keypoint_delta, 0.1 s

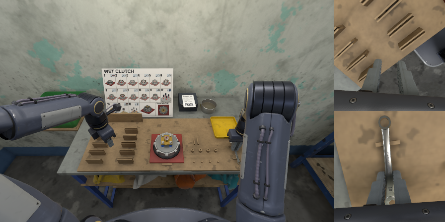R 353 690 401, 0 99 -11, -100 0 2, 12. L -252 559 355, 0 100 0, 71 0 -70, 24. Base. Camera 723, 0 72 70, 100 0 0

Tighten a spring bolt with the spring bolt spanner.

R499505502488499499512499499 L500500500500500500500500500 B500500500
